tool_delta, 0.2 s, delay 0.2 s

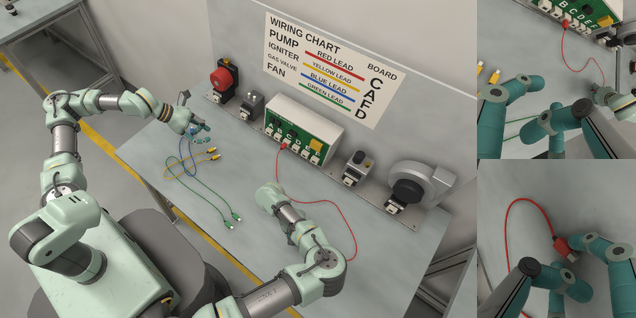R 211 1004 294, 59 73 -34, -64 68 36, 36, tips 0 28 102, 22 12 146, -21 12 146. L -129 816 615, 77 64 2, 64 -77 6, 36, tips 0 -29 102, 21 -12 147, -21 -12 147. Base. Camera 1896, -3 85 52, 100 3 0

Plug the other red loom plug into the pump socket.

R500504513500499500499t500500499i499501501m500501501 L501499499500500500499t500500499i501500500m500500500 B500500500
